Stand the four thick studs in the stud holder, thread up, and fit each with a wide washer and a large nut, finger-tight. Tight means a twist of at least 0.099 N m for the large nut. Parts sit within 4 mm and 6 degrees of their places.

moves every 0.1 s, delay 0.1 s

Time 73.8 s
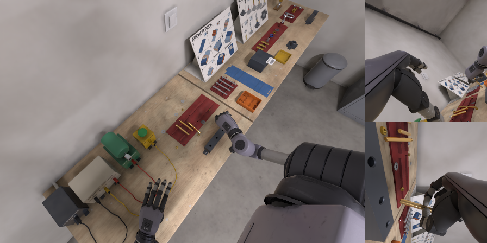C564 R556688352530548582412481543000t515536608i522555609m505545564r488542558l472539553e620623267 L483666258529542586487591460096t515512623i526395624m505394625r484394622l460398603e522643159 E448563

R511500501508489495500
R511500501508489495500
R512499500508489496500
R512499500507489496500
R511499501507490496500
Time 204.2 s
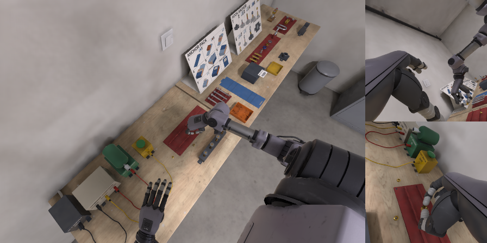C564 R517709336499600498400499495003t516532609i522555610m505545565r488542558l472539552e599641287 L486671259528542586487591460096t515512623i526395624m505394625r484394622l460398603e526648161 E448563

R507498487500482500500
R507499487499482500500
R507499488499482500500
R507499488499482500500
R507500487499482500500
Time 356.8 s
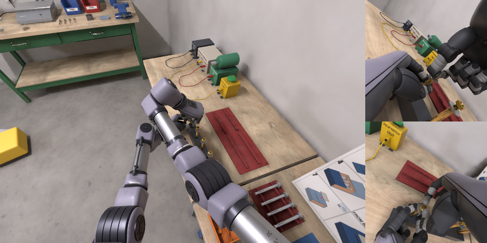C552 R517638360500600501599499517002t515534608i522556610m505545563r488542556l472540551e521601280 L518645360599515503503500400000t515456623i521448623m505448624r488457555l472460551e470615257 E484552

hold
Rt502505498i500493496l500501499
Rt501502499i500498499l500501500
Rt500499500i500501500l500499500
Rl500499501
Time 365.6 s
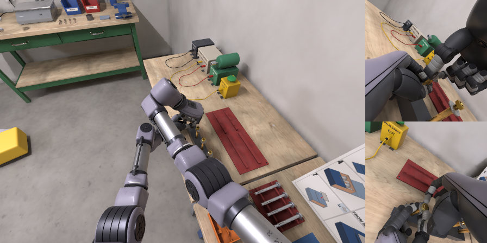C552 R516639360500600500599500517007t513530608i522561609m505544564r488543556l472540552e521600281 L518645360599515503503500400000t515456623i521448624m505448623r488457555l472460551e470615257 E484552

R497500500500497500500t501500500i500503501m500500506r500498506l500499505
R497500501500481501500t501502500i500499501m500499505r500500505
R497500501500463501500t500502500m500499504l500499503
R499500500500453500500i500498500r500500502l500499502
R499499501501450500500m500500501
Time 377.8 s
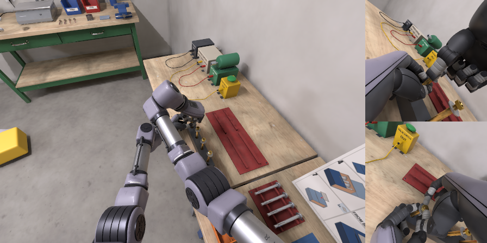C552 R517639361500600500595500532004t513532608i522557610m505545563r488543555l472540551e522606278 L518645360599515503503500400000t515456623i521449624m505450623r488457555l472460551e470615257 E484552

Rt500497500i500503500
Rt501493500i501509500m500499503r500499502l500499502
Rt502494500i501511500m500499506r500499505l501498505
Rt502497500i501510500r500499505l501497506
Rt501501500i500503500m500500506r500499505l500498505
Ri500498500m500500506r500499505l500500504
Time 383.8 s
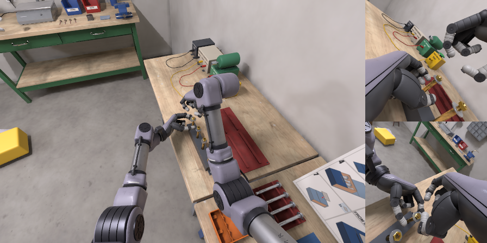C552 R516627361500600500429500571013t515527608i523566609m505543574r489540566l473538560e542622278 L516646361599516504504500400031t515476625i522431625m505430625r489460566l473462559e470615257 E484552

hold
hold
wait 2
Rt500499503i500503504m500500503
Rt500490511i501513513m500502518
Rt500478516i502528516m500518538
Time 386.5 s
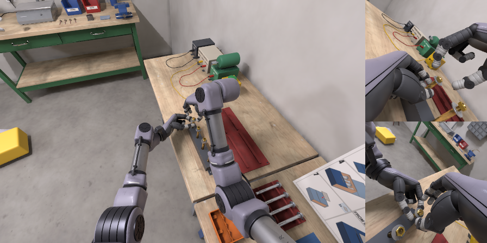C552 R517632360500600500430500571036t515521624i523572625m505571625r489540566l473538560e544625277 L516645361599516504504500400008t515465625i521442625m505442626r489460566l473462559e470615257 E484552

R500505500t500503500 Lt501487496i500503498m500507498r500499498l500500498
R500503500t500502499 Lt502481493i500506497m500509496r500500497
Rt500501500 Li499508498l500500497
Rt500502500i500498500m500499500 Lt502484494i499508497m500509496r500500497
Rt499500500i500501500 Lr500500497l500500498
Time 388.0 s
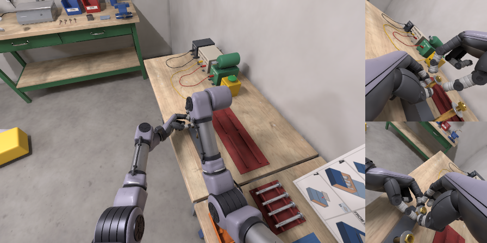C552 R517635361500600500455500589026t515526624i522568625m505568625r489540566l473538560e538627272 L516645361599516504504500400005t515462624i521443625m505442625r488458556l472461552e470615257 E484552

hold
hold
Rt500501500i500498500m500499500 Lt503481493i499510497m500511495r500499500l500499500
Rt500504500i500495500m500495500 Lt504470486i499515494m500516492
Lt505467484i499517493m500517491
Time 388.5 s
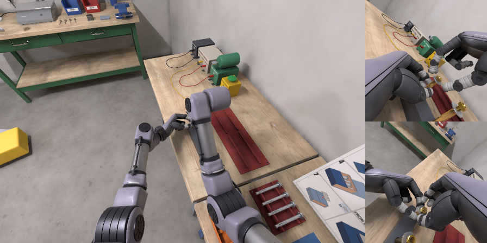C552 R517636361500600500457500590025t515527624i522567625m505567625r489540566l473538560e538628271 L516645361599516504504500400005t515462624i521443625m505442625r488458556l472460551e470615257 E484552

Rt500504500i500495500m500495500 Lt505467483i499517492m500518490
Rt500503500i500495500m500495500 Li499518492
Rt500503500i500495500m500495500
Rt500503500i499494500m500495500
Rt501504499i500497499m500498499
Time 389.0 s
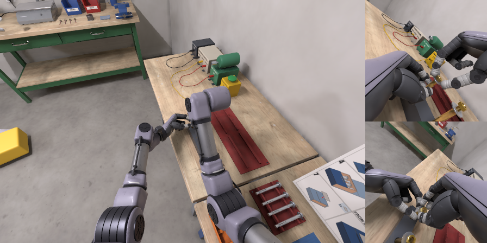C552 R517635361500600500457500590013t515532624i522559626m505560625r489540566l473538560e538627271 L516645361599516504504500400004t515461624i521443625m505443625r488457556l472460551e470615257 E484552

Rt501508498i500495498m500496498r500500498l500500498
Rt501509498i500496498m500495498r500500497
Rt501509498i500495499m500494498l500500497
Rt501509497m500493497r500500497
Rt501511497i500494499m500492497r500501498l500500498
Rt501512496i499493498m500491496r500501498l500501498
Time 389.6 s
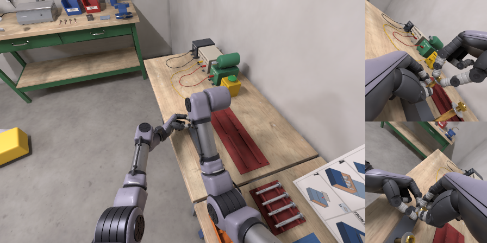C552 R517635361500600500457500590008t515535624i521556625m505559626r489540563l473538557e538627271 L516645361599516504504500400004t515461624i521443625m505443625r488457556l472460551e470615257 E484552

Rt501513496m500490496
R500501499500503500500t502515495i499492497m500489495r500500499
R500501499500515500500t502516495
R499501500500528500500t502517494i499491496m500488494r500500499
R499502500499533499500
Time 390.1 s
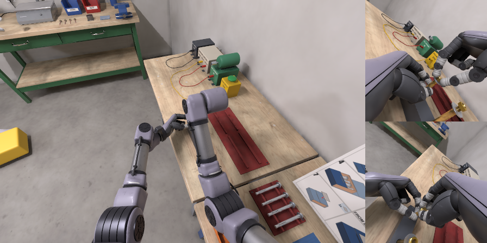C552 R517635361499600500470499596007t514535624i521555625m505559626r488541561l473539555e536628270 L516645361599516504504500400004t514461624i521443625m505443625r488457556l472460551e470615257 E484552

R500502499499533499500t504519493i499491496m500487493l500500499
R500502499500520499500
R500502499500507499500t506521492i499490496m500485493r500501499
Rt505522491i499489495m500486493l500500499
hold
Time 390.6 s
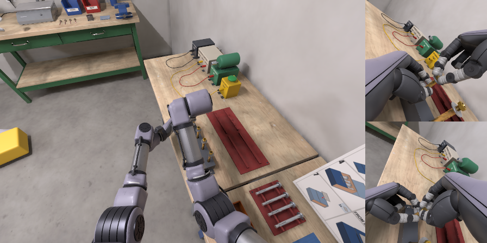C552 R517635361500600500507500600004t515538623i521554625m505560626r488542559l473539554e529626267 L516645361599516503503500400004t514461624i521443625m505442625r488457556l472460551e470615257 E484552

R501503499500503500500
R501503499500518500500t501519492i499492497m500484492r500500499
R501503499499533500500
R501503499499540500500t503520491m500482491l500501499
R502503499499540499500t504521490i500494497r500500499 L498501500
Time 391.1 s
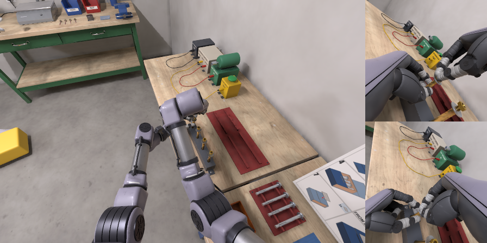C552 R516635361499600500539500592000t515542622i520547622m505561627r488542558l473539553e526623267 L517645361599516503503500400004t514461624i521443625m505442625r488457556l472460551e470615257 E484552

R501503498500526499500
Rt504522489i499494497m500480490l500500499
hold
Rt505524488i499493496m500479489r500501499 Lt506468484m500519489
Rt505523489
R501503498t503514494i500499499m500485492r500500501l500500501
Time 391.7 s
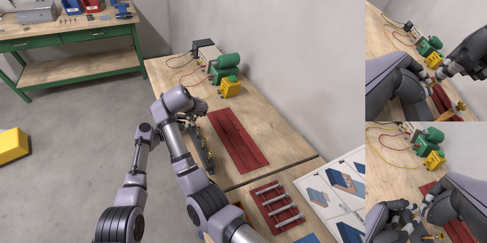C552 R517635361500600501564499576000t514543621i520547622m505562627r488543557l472540552e523618270 L516645361599516503503500400004t514461624i521443625m505442625r488457556l472460551e470615257 E484552

R501502498t502497500i501512502m500497496r500498506l500499505
Rt501485503i502519504m500505498r500499507l501498506
R501501499499497500500t501482503i502518503m500506498r500499506l501498506
R500501499499481500500t500481503i501516502r500499504l500499504
R499500500500464500500t500492501i501506501
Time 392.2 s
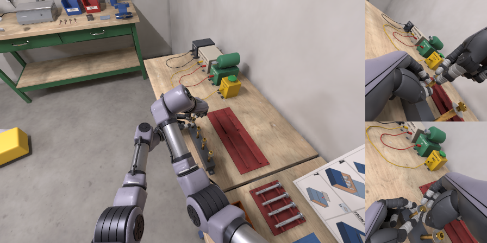C552 R517635361500600500560500580021t515529624i522565625m505566625r489541564l473537558e523618270 L516645361599516504504500400004t515461624i521443625m505442625r488457556l472460551e470615257 E484552

R500500499500456500500t500499500i500501500
R500500499500455500500
R500499500500454500500t500502500
R501500500500454501500m500499500
R502499500500454501500
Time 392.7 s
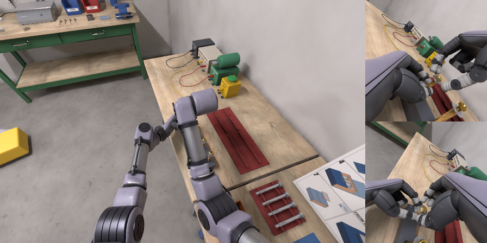C552 R516635361501600500481500598027t515526624i522568625m505568625r489540566l473537560e531626268 L516645361599516504504500400004t515461624i521443625m505442625r488457556l472460551e470615257 E484552

R502499499500458501500
R501498500500473501500
hold
Lt506469484i498519491
hold
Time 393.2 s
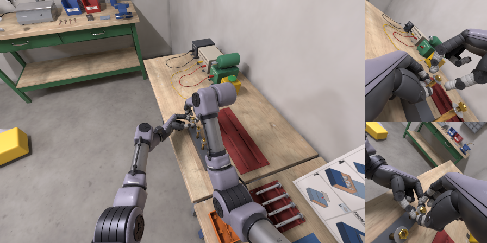C552 R517635361500600500436500577026t515526624i522568625m505567625r489540566l473537560e542626275 L516645361599516504504500400004t515461624i521443625m505443625r488457556l472460551e470615257 E484552

Ri501509500
Ri501511501
Ri501511500
hold
hold
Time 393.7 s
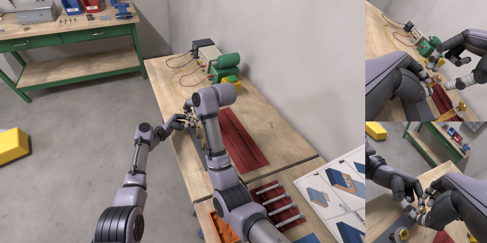C552 R517635361500600500437500577032t515526624i523579625m505567625r489540566l473537560e542626275 L516645361599516504504500400004t515461624i521443625m505443625r488457556l472460551e470615257 E484552

Ri500501500
hold
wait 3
R497501499500503500500
R496502499500507500500
R497503499500508500500
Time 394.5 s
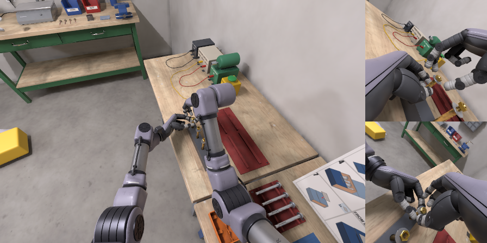C552 R516635361500600500439500579033t515526624i524580625m505567625r489540566l473537560e542626274 L516645361599516504504500400004t515461624i521443625m505443625r488457556l472460551e470615257 E484552

R499503500500507500500
hold
R500500500500501500500
hold
hold
Rt501508500m500493500
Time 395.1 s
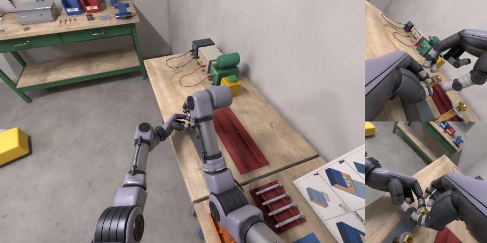C552 R516636361500600500446500584033t515526624i524580625m505567625r489540566l473537560e539627273 L516645361599516504504500400004t515461624i521443625m505443625r488457556l472460551e470615257 E484552

Rt504524495m500486494
Rt504526494m500486494
Rt505529489m500487493 Lt506470485
Rt505530486m500487492
R499501500t505530485m500487492
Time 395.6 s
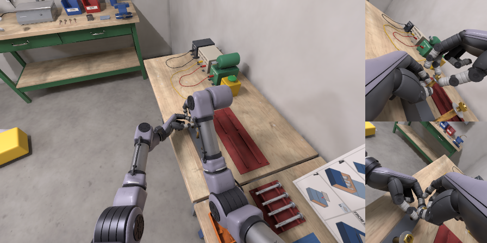C552 R516635361500600500446500584016t518538624i524580625m505558622r489540566l473537560e539627273 L516645361599516504504500400003t515461624i521443625m505442625r488457556l472460551e470615257 E484552

hold
hold
Rt503528486
hold
hold
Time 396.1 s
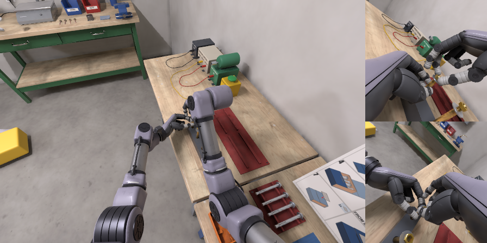C552 R516636361500600500446500584014t520541623i524580625m505558621r489540566l473537560e539627273 L516645361599516504504500400003t515461624i521443625m505442625r488457556l472460551e470615257 E484552

R498501500500508500500t502526487
R497501501500516500500t501526487
R496501501500518500500 Lt505471486m500520488
R497501501500518500500
R497502501500519500500
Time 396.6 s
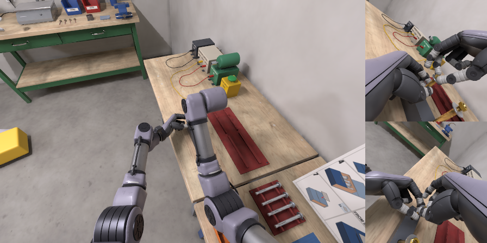C552 R516636361500600500465500594014t518541623i524580625m505559621r489540566l473537560e536627271 L516645361599516504504500400003t515460623i521442625m505442625r488457556l472460551e470615257 E484552

R497502502501518500500
R497502502501512500500t503521490
R498502501
Rt504522490
hold
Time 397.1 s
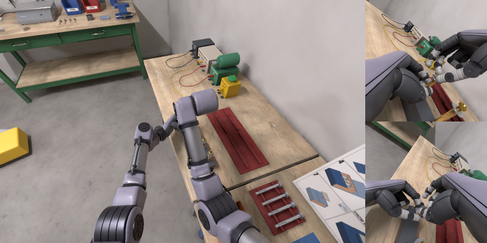C552 R515635361500600500485500599014t516540623i524580625m505559621r489540566l473537560e531626268 L516645361599516504504500400003t515460623i521442625m505442625r488457556l472460551e470615257 E484552

R498502501500501500500
R498503500500506501500
R498503500500511501500
R499504499500514500500t505523490
R499504498500514500500
R498505498500514500500
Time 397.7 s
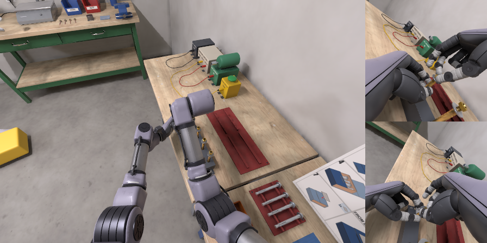C552 R515635361500600501498499600015t516540624i524580625m505559621r489540566l473537560e529626267 L516645361599516503503500400003t515460623i521442625m505442625r488457556l472460551e470615257 E484552

R498505498500514500500t505522490
R498505498499509500500
Rt503521490
Rt502521490
Rt502522490
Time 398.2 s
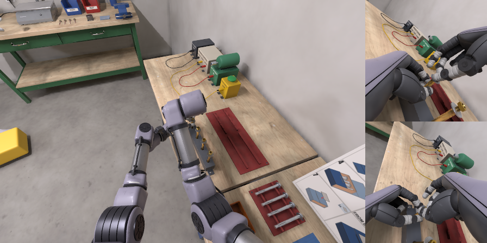C552 R515636361500600500516499599013t518541623i524580625m505559621r489540566l473537560e526625266 L517645361599516503503500400000t515460623i521446624m505444624r488457556l472460551e470615257 E484552

R499505498t501517493m500490495
R501503499t500506498m500496499
R503501500t500499500m500501500
R503500500i500501500
R502500500500497500500t499499500i500502500m500502500
R501500499500484500500t499500499
R501500499500469500500t499499499i500502500m500502500
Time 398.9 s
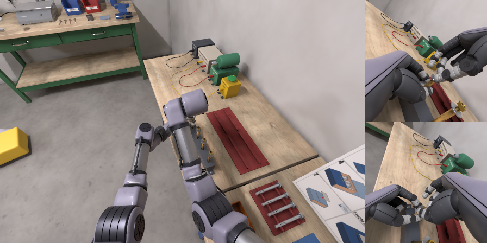C552 R516635361500600500514500599017t519538624i524581625m505560621r489540566l473537560e527625267 L517645361599516503503500400000t515460623i521446624m505444624r488457556l472460551e470615257 E484552

R501500499500462500500i500501500m500501500
R501500500500463500500t499500500i500499500
R500500500500477501500i500498500m500499500
Rt498501500i500497500
R499501499i500497500
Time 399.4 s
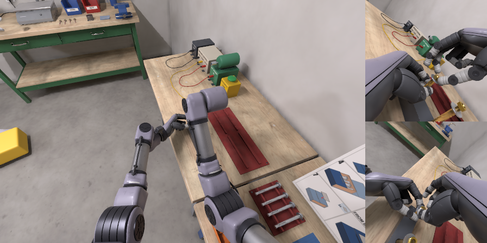C552 R516635361500600500459500591020t519536624i524582625m505561621r489540566l473537560e536627271 L517645361599516504504500400000t515460623i521446624m505444624r488457556l472460551e470615257 E484552

Rt498502500i500497500
Rt497492500m500504504
Rt496485499m500513504
hold
Rm500511501
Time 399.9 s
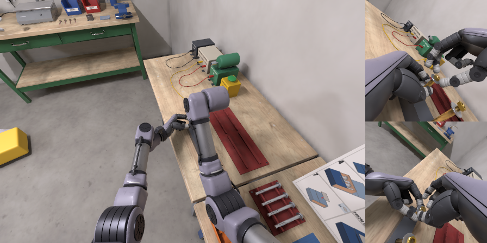C552 R516635361500600500458500591026t516530624i523578625m505565624r489540566l473537560e537627271 L517645361599516503503500400000t515460623i521446624m505444624r488457556l472460551e470615257 E484552

Rt500500501m500510501
Rt500504501
Rm500505500
hold
hold
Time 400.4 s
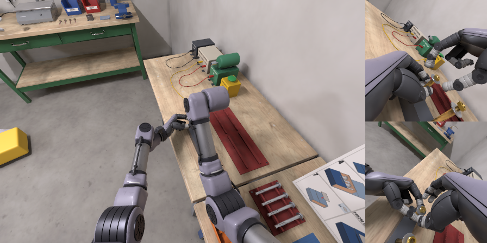C552 R516635361500600500458500591039t515525624i523578625m505580626r489540566l473537560e537627271 L517645361599516503503500400000t515460623i521446624m505444624r488457556l472460551e470615257 E484552

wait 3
R498501499
R497501498
hold
hold
Lt504472486i499515493
R499500500500499500500
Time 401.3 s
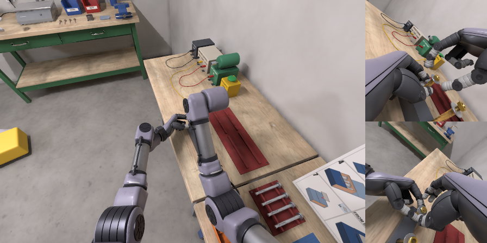C552 R516635360500600500458500591038t515526624i523578625m505581625r489540566l473537560e536627271 L517645361599516503503500400000t515460623i521446624m505444624r488457556l472460551e470615257 E484552

R500501501500492500500
R501501502500485500500
R500501502500484500500
R496501502500486500500
R495501501500487500500
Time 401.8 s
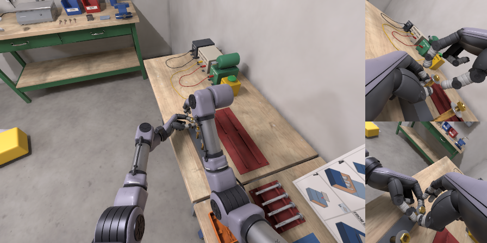C552 R516636362500600500441500581038t515526624i523578625m505581625r489540566l473537560e540627273 L517645361599516503504500400000t515460623i521446624m505444624r488457556l472460551e470615257 E484552

R496501501500487501500
R497501500500492501500t500501501
hold
R498501499t501502501
Rt501503500
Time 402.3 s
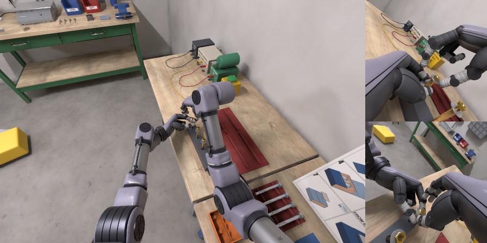C552 R515636362500600500430500571039t514525625i523578625m505581625r489540566l473537560e542625276 L517645361599516503504500400000t515460623i521446624m505444624r488457556l472460551e470615257 E484552

Rt501504499
R497502500t501503498
R496502502t500500498
R495502503
R495502503t501504498
Rt502510498
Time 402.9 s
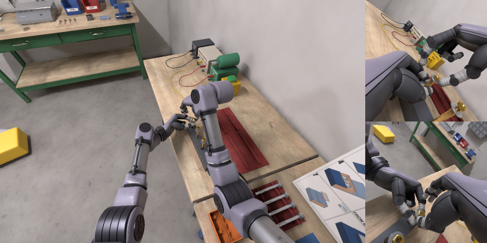C552 R514636363500600500430500571042t515522624i523578625m505581625r489540566l473537560e542624277 L517645361599516504504500400000t515460623i521446624m505444624r488457556l472460551e470615257 E484552

Rt502515497
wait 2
R495502501t502512498
R493502503
R492503504
R492504504
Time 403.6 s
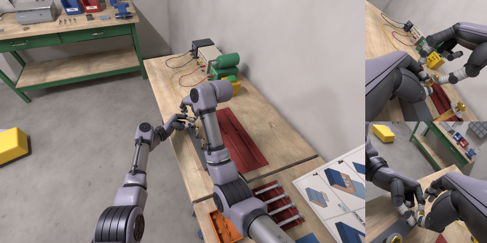C552 R514635364500600500430500571040t515524624i523578625m505581625r489540566l473537560e542623277 L517645361599516504504500400000t515459623i521446624m505444624r488457556l472460551e470615257 E484552

R492504502
Lt504473487m500520488
hold
hold
R493504499
R491504498
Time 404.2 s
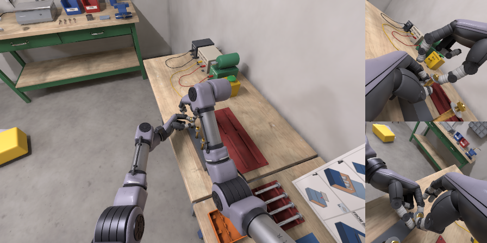C552 R513635365501600500430501571044t515520624i523578625m505581625r489540566l473537560e541622278 L517645361599516504504500400000t515459623i521446624m505444624r488457556l472460551e470615257 E484552

R490504497
R490504498
Lt503477489
R491504499
hold
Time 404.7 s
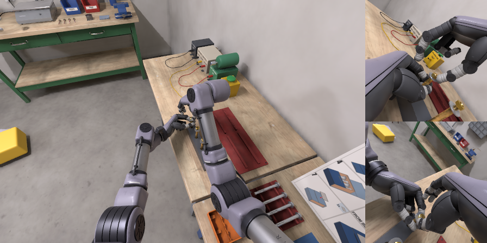C552 R512635364501600500430501571044t512520624i523577625m505581625r489540566l473537560e540622277 L518645361599515503503500400000t515456622i521447623m505447623r488457556l472460551e470615257 E484552

hold
R490505498
R489505497
R488505497
R488505497
hold
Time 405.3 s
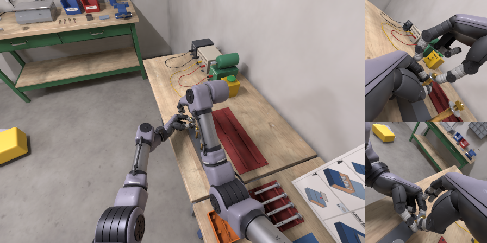C552 R511635363501600500430501572044t512520624i523577625m505581625r489540566l473537560e539623277 L518645361599515503503500400000t514456622i521447623m505447623r488457556l472460551e470615257 E484552

hold
hold
R496504497
R500503496
R504501495
R506498495500499501500i500499500 L490500501
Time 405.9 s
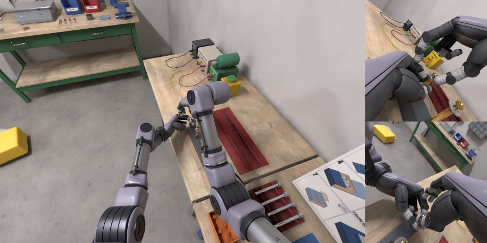C552 R512636362500600500430500571038t516527624i523579625m505581625r489540566l473537560e539624276 L518645360599515503503500400000t514456622i521447623m505447623r488457556l472460551e470615257 E484552

R505494496500494500500
R503490498500488500500
R501488499500485500500
R499487499500483501500
R497489499500482501500
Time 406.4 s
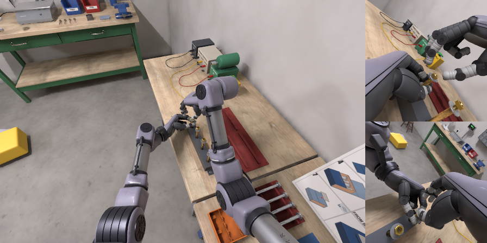C552 R515631360500600500418500557027t517537621i523578625m505581625r489540566l473537560e544623278 L518645360599515503503500400000t514456622i521448623m505447623r488457556l472460551e470615257 E484552

R496490498500482500500
R496494497499481500500
R496497496499483501500
R497498498500490501500
R497499499
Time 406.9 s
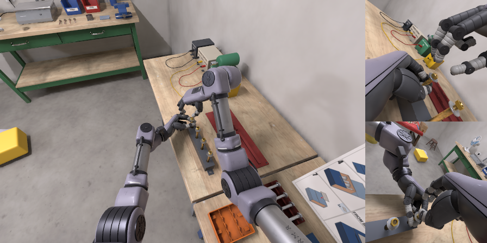C552 R515627359500600500404500528027t517537621i523578625m505581625r489540566l473537560e547617284 L518645360599515503503500400000t514456622i521448623m505447623r488457556l472460551e470615257 E484552

hold
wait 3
R496501500
hold
Lt505477489i499514493
hold
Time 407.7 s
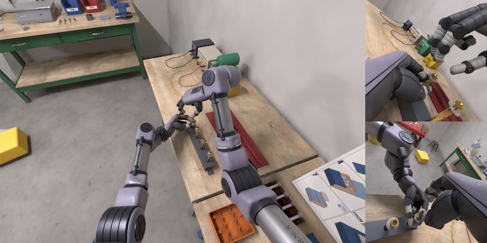C552 R514627359500600500404500527027t517537621i523578625m505581625r489540566l473537560e547616285 L518645360599515503503500400000t515456622i521448623m505447623r488457556l472460551e470615257 E484552

hold
Rt500499500i500501500m500499500
Rt499489504i501508502m500490497
Rt498472506i501517502m500471479
Rt498460503i502523500m500465460
Rt499462498i502518497m500477460
Rm500490473
Rt500488497m500498486
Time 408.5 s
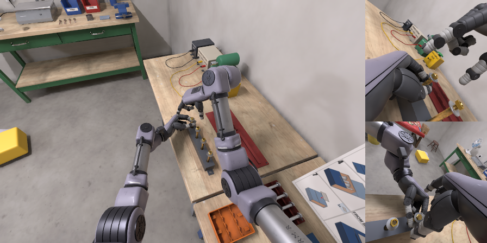C552 R514627359500600500404500527063t515495625i526602625m505545584r489540566l473537560e547616285 L518645360599515503503500400000t515456622i521448623m505447623r488457556l472460551e470615257 E484552

hold
Rm500500496
hold
R499500503500498500500t500503501i499492501
R501500510500495500500t500507501i499488501
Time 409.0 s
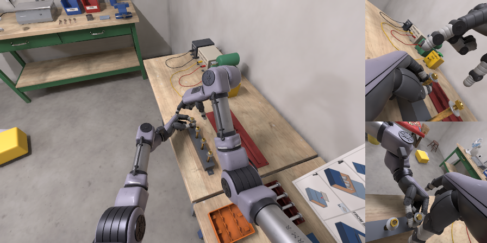C552 R514628359500600500404500527071t515488623i526604624m505543575r489540566l473537560e547616285 L518645360599515503503500400000t515456622i521448623m505447623r488457556l472460551e470615257 E484552

R501500511500494500500t500510501i499487501
R499501506500493500500t500511501i499489496
R497503501500493500500t500510498i499489491
R497504499500493500500t500511493i499489487
R497504500500493501500t500511488i499490488
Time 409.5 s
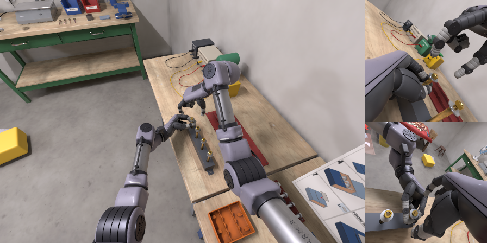C552 R515628362500600500401500515045t515503624i524583619m505543574r489540566l473537560e549610289 L518645360599515503503500400000t515456622i521448623m505447623r488457556l472460551e470615257 E484552

R497505500500493501500t500510486i499491493
R497506499500493500500t500510490i499490497
R498508499500494500500t500510495i500494499
R498509500500494500500t500511498i500495499
R497509500500493500500t500505498i499494498m500500499l500500499 Lm500518488
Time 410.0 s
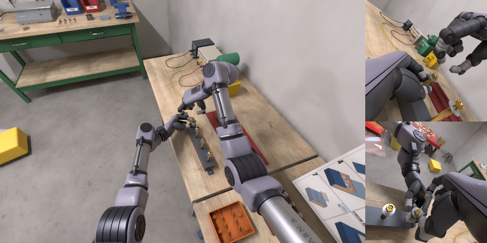C552 R516632362500600500400500502022t516520609i523569610m505543574r489540566l473537560e549608290 L518645360599515503503500400000t515456622i521448623m505447623r488457556l472460551e470615257 E484552

R496509500500493500500t500499500i500499500m500500499l500501500
R497509499500493501500t500500501i500500501m500501500l500501500
R497509499500493501500t500502501m500500501l500500501
R498508500500493500500t500503499i500496499m500500501l500499500
R497506500500494500500t501510496i499489495m500500497r500500498l500500498
